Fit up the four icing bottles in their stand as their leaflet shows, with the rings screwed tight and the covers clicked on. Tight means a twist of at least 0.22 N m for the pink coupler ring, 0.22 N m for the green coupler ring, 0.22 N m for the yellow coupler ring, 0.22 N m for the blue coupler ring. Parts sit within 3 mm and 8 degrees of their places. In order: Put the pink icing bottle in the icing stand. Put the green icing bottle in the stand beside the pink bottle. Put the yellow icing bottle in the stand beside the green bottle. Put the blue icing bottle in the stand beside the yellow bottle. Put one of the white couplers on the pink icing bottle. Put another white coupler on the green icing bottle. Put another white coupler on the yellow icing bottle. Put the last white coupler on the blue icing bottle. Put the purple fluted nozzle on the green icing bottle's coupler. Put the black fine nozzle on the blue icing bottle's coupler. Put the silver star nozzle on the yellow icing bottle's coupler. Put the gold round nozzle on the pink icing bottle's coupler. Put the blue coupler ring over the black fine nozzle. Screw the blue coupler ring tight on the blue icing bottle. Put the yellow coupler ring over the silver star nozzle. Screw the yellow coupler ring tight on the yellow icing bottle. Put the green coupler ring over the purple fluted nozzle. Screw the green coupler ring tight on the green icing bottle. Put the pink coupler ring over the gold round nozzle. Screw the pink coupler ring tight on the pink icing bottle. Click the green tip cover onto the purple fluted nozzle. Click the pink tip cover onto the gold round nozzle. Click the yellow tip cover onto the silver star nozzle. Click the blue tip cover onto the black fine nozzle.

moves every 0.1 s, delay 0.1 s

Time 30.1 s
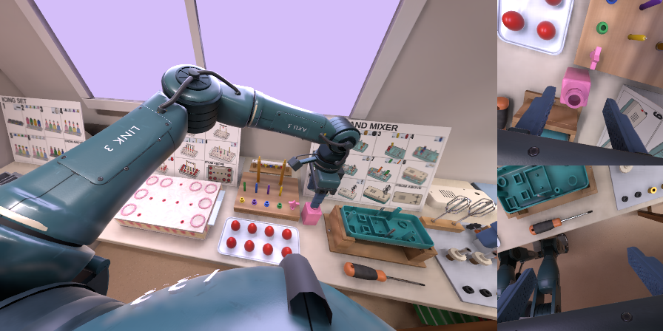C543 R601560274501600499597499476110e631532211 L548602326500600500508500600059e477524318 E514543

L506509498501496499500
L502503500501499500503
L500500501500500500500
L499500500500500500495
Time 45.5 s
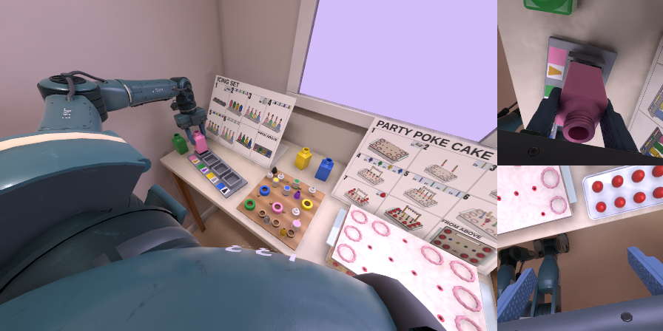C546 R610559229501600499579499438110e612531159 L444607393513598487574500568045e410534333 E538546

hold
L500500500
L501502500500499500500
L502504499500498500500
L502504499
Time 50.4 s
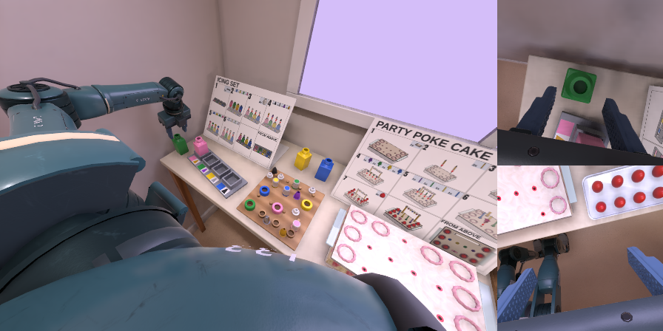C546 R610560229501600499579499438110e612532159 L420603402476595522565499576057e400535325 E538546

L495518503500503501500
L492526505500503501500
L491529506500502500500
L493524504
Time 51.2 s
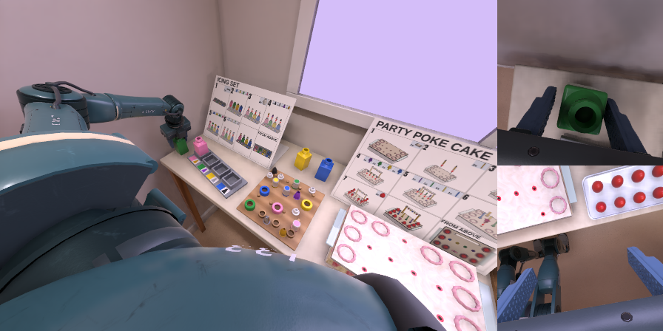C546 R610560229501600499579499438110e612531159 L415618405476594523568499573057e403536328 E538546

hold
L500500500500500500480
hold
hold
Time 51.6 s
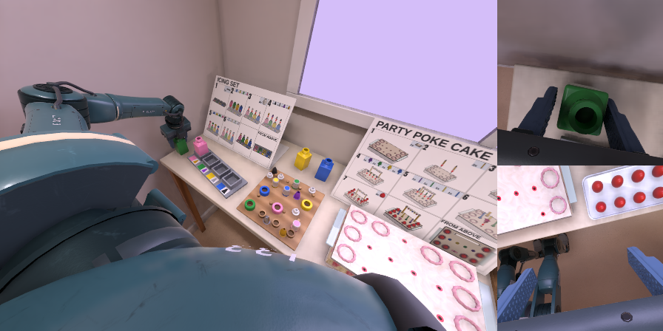C546 R610560229501600499579499438110e612532159 L415618405476594523568499574046e403536328 E538546

hold
L500498500
L500491500
L503483497500500500490
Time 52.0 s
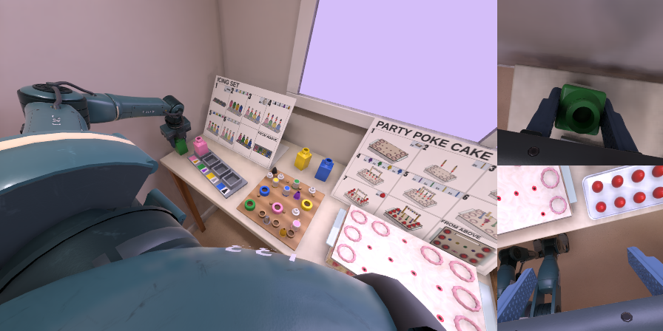C546 R610560229501600499579499438110e612531159 L415617404476594523568500574045e403536327 E538546

L511476487500501500500
L520472476500502500500
L524471470
L525471469500501500500
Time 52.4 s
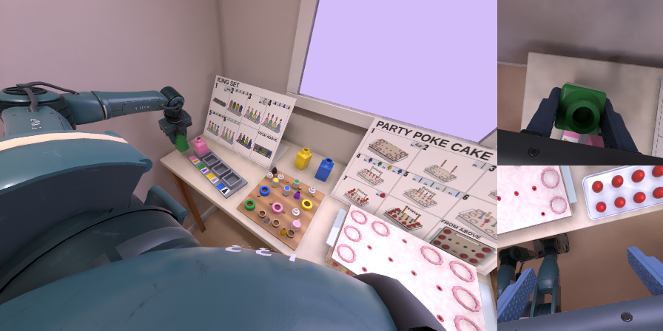C546 R610560229501600499579499438110e612531159 L423605395476594524569499572045e397536321 E538546

L527471469500502500500
L530471470499502500500
L535474474499502500500
L540480481500502500500
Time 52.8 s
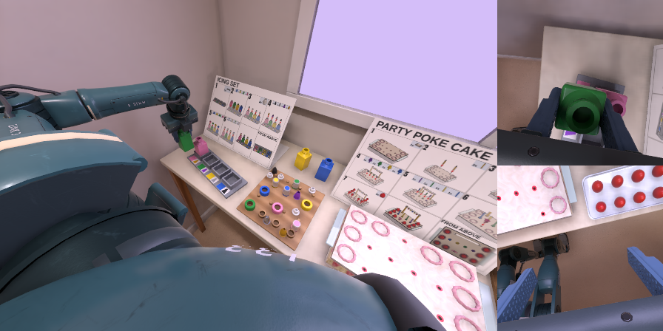C546 R610560229501600499579499438110e612531159 L436593383477594524571499570045e394535318 E538546

L545491493500502500500
L545503503499502500500e527493528
Re499498499 L533519506e523494523
R500500500 L517532503e515499512
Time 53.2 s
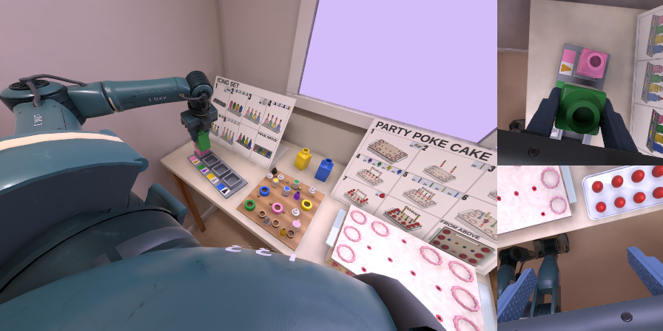C546 R610560229501600499579499438110e612532159 L454595382477594524573500568045e404534328 E538546

L506530501e507503505
L502524499e504503504
L501517499e502502502
L500513500e501501502
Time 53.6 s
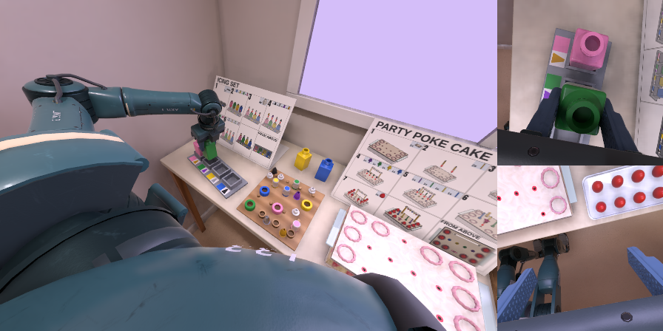C546 R610560229501600499579499438110e612532159 L455606382478594525573500568045e406534331 E538546

L500508500e500501501
Le499500500
hold
hold
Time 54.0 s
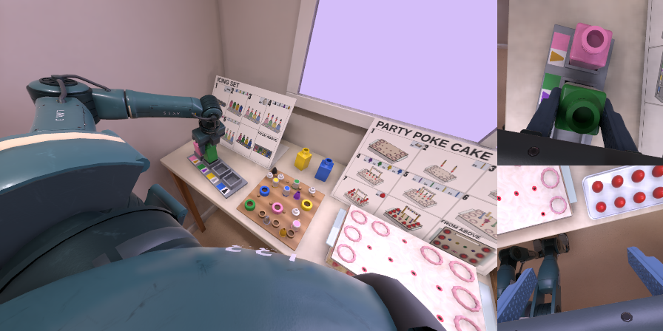C546 R610560229501600499579499438110e612532159 L455608382478594525573499568045e407535331 E538546

L500500500500501500500
L499501500500502500500
L498502500500502500500
L499503500
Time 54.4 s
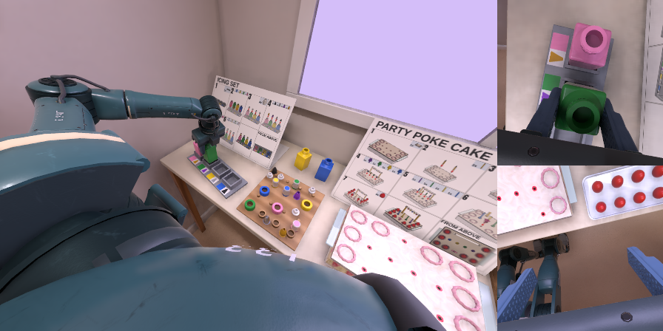C546 R610560229501600499579499438110e612532159 L455609382478594525575499566045e406535331 E538546

L500504500
L500504500
L500503500
L500504500
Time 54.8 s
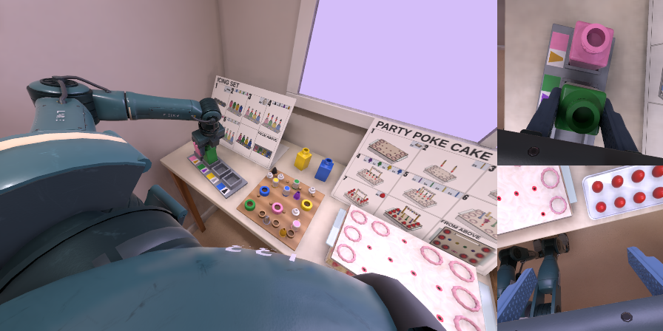C546 R610560229501600499579499438110e612532159 L455610382478594525575499566045e407535331 E538546

L500505500
L500504500
L500504500
L500504501
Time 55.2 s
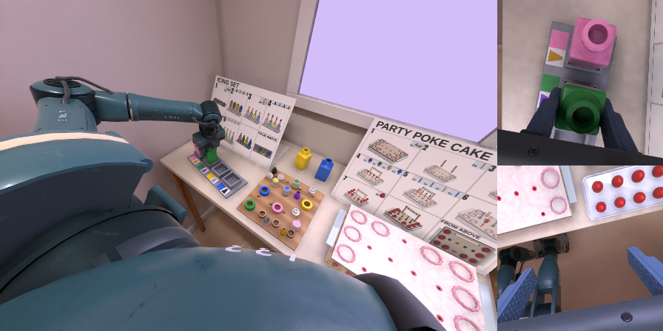C546 R610560229501600499579499438110e612532159 L455613382478594525575499566045e407535331 E538546

L500504501
L500504500
L500504500
L500504500
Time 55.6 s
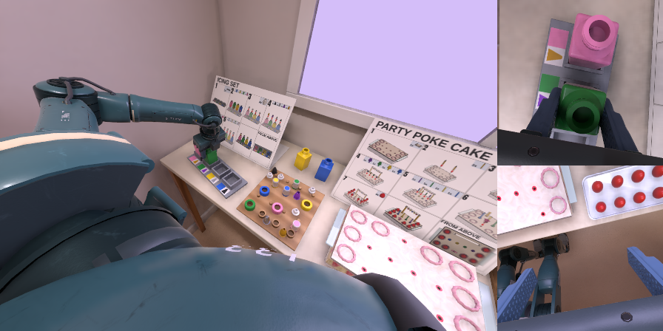C546 R610560229501600499579499438110e612532159 L455615382478594525575499566045e408536332 E538546

L500504500
hold
hold
L500502500500501500515
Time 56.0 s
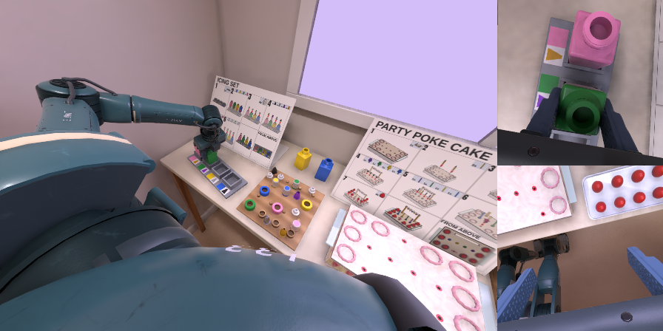C546 R610560229501600499579499438110e612532159 L455616382478594525575499566045e408536332 E538546

L500502500500501500509
hold
hold
L500495500
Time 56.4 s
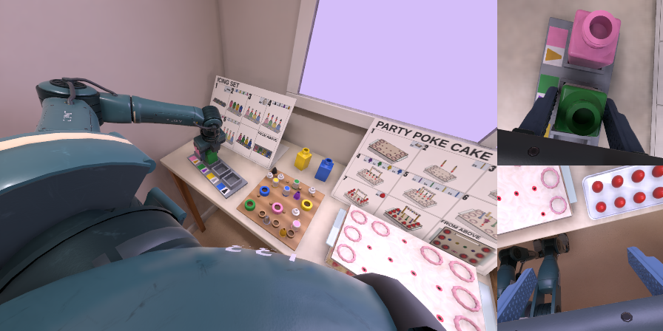C546 R610560229501600499579499438110e612532159 L455616382478594525575500566054e408536332 E538546

L500485500
L503474499500501500500
L508464497500504500500
L518467492500509500504
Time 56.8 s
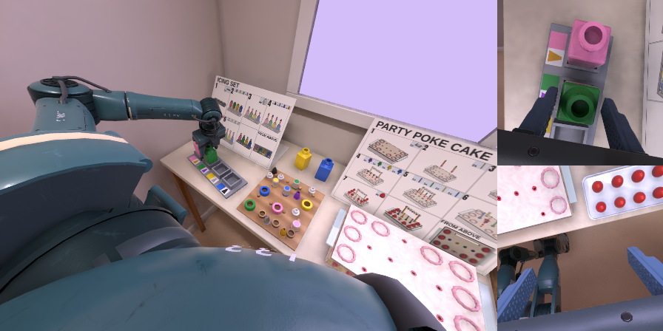C546 R610560229501600499579499438110e612532159 L457605382479594526577499564054e406535330 E538546

L531479486500515500500
Re500501500 L540491483500519500500e514493511
L542498484500520500500
L541500487500520500500
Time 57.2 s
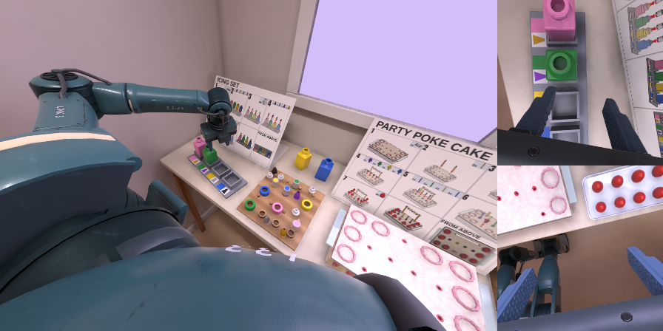C546 R610560229501600499579499438110e612532159 L473599375487594531591499541058e411532334 E538546

L540501489500521500500
L541500493500521500503
L542500496499521500500
L542500499499520500500
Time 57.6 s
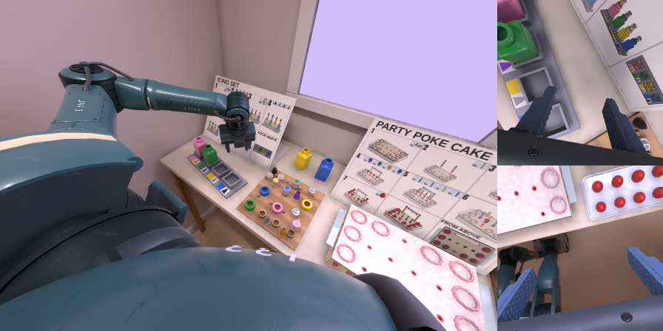C546 R610560229501600499579499438110e612532159 L491600372497594533599500510061e421531340 E538546

L543500502500520500496
L542500504500520499500
L541500505500521499500
L541500505500521500500e529496508
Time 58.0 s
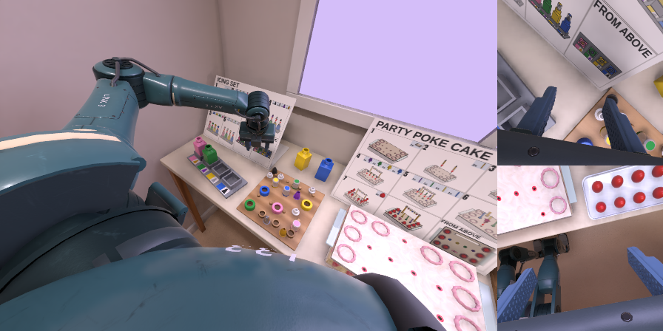C546 R610560229501600499579499438110e612532159 L510600373507594532598500479057e433530345 E538546

L542499503500520500500e530496507
L542499503501520499500e527498505
L541500504500521499500
L540500505500521500500
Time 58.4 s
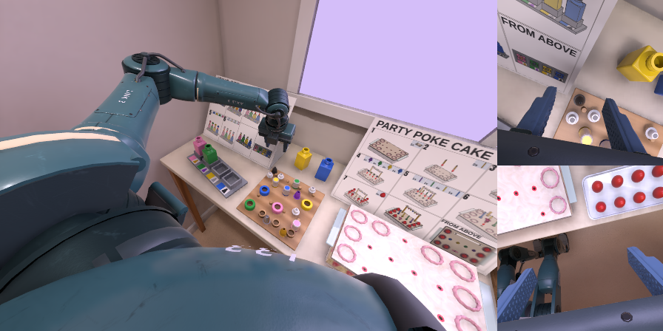C546 R610559229501600499579499438110e612532160 L529599375517594528586499449057e447529348 E538546

L541500505500520500500
L540501504500520499500
L539502504500519499500
L531505504501515500500
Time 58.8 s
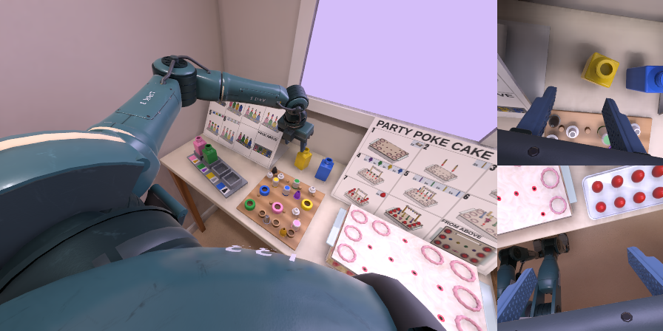C546 R610559229501600499579499438110e612532160 L547599377525594521567499426057e461531348 E538546

L521510502501511500500
L511509500500506499500
hold
hold
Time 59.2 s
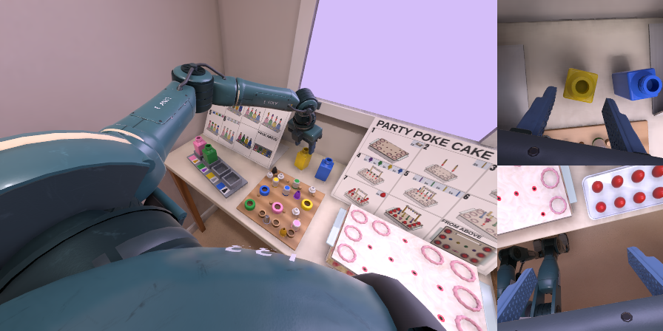C546 R610559229501600499579499438110e612532160 L553603377528594519559499419057e466534348 E538546

L499500501
hold
L501505501
L503512503500500501500
L506520505
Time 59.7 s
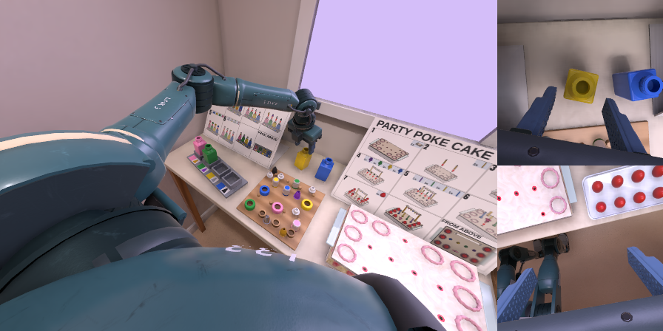C546 R610559229501600499579499438110e612532160 L553604378528594519559499419057e468535347 E538546

L508528505
L508529505
L507523505
L504514503
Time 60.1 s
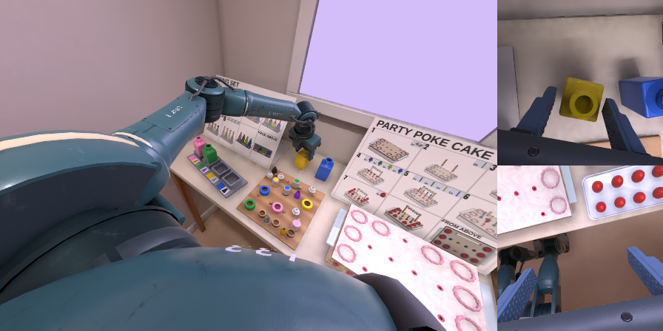C546 R610559229501600499579499438110e612532159 L556616380527595519559500419057e474542346 E538546

L502506501
hold
hold
L500499500500500500480
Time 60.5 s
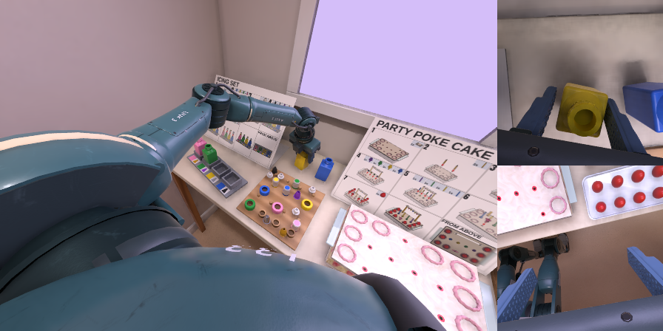C546 R610559229501600499579499438110e612532160 L557618381527594519559500419057e474543346 E538546

hold
L500500500
hold
L500499500
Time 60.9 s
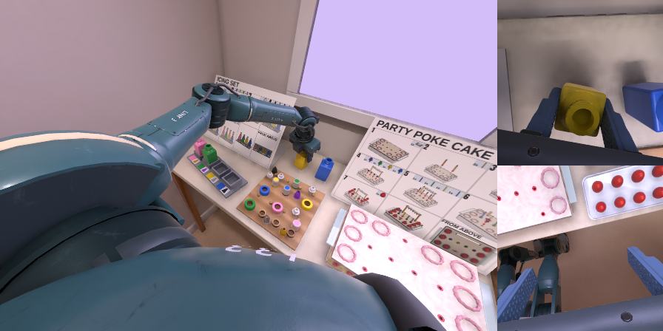C546 R610559229501600499579499438110e612532160 L557618381527594519559499419045e474543346 E538546

L500491500
L500480500
L500467500
L499459500
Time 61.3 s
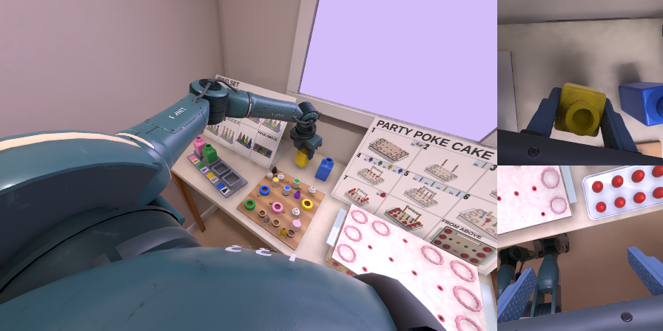C546 R610559229501600499579499438110e612532159 L557610381527594519559500419045e473539346 E538546

L498455500
L494456499
L480463498e476478503
L466472496500499500500e462480503
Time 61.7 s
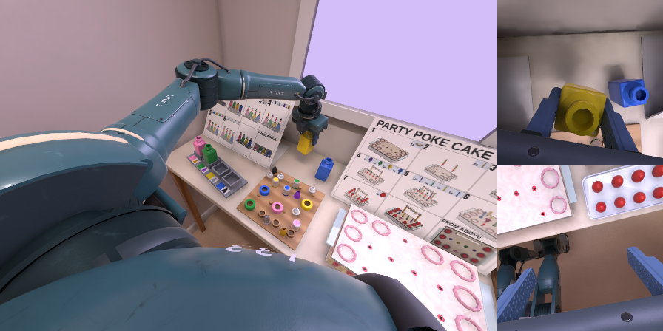C546 R610559229501600499579499438110e612532159 L552592380527594519559500419045e466529347 E538546

L455484494500498500500
L449493492500498500500
L449497492500498500500
L449498492499498500500
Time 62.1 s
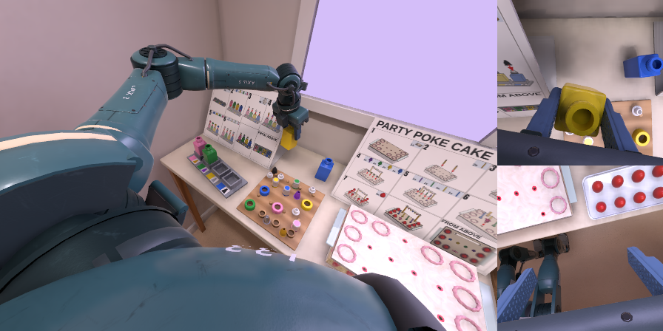C546 R610559229501600499579499438110e612532159 L532587377527594521561500421045e444526347 E538546

L449498492499498501500
L448497493500498501500
L448499493500497500500
L449500493
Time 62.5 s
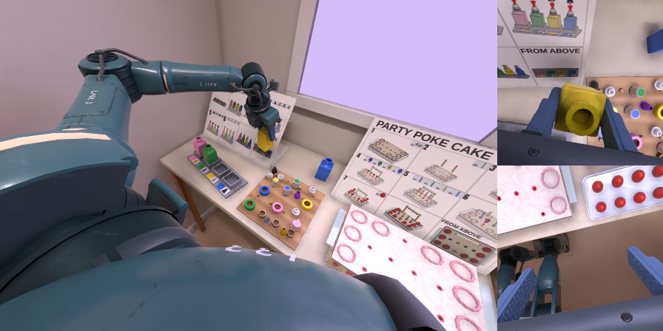C546 R610559229501600499579499438110e612532159 L509586374526594521564500423045e422528340 E538546

L449499493500498501500
L449498493500498501500
L449498493499498500500
L450499493499498500500
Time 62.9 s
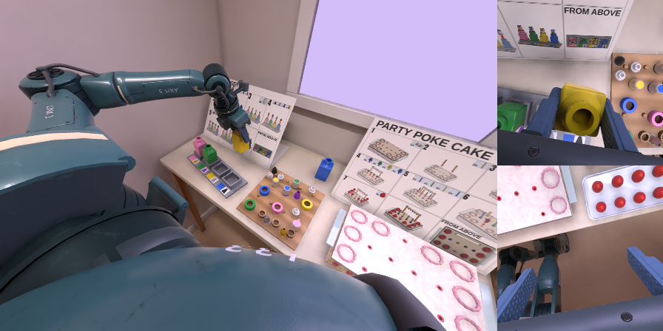C546 R610559229501600499579499438110e612532159 L486585371525594522566499425045e403532328 E538546

L455509494500498500500
L463522495500498501500
L477533497
L491537499
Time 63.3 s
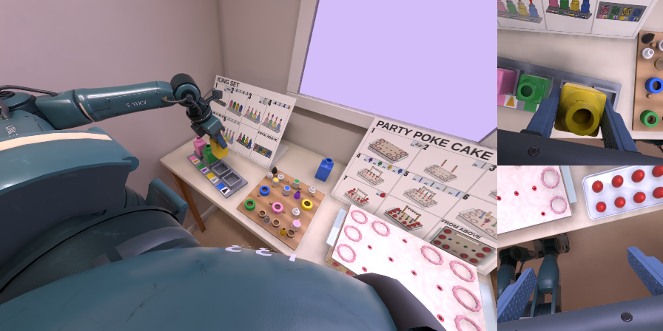C546 R610559229501600499579499438110e612532159 L471594369524594522568500427045e393536316 E538546

L498532500
L500523500
L500516500
L499512500
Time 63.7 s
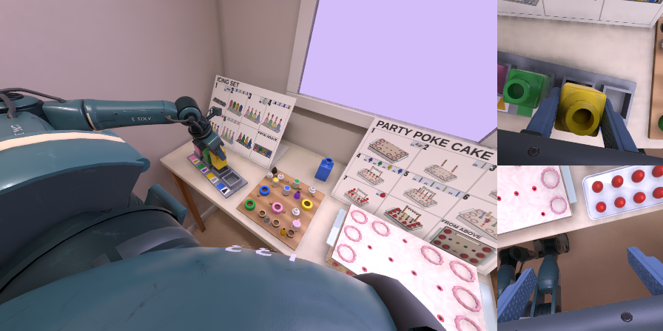C546 R610559229501600499579499438110e612532159 L470605369524594522568500427045e394536317 E538546

L500507500
L500502500
hold
hold
hold
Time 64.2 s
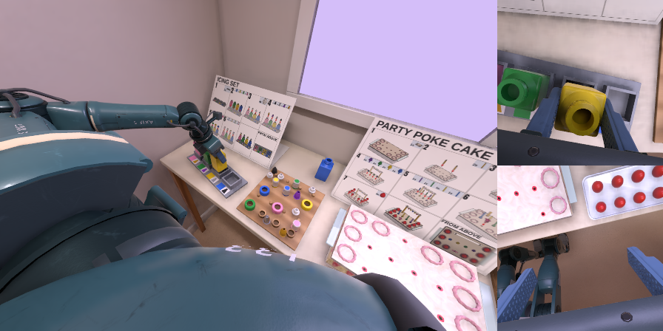C546 R610559229501600499579499438110e612532159 L470607369524594522568500427045e394536318 E538546

L502501500
L504503501500501500500
L503504501
L501504501
L500505500
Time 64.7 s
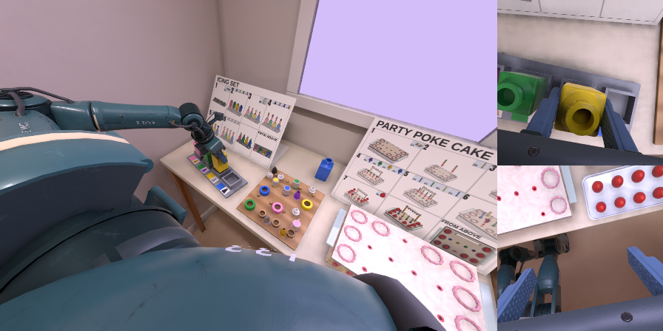C546 R610559229501600499579499438110e612532159 L471609369524594522567500426045e395536319 E538546

L499505500
L500504500
L500505500
L500504501
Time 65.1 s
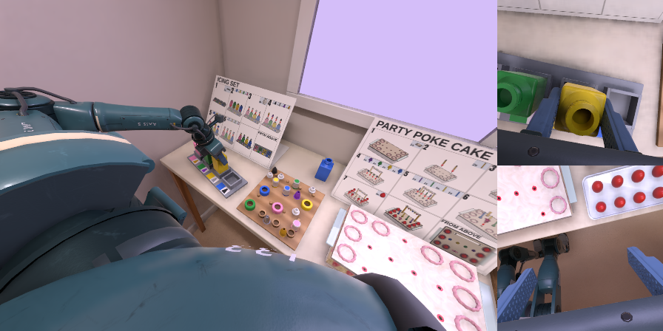C546 R610559229501600499579499438110e612532159 L471611369524595522568500426045e395536320 E538546

L500503501
L500504500
L501504500
L501504500
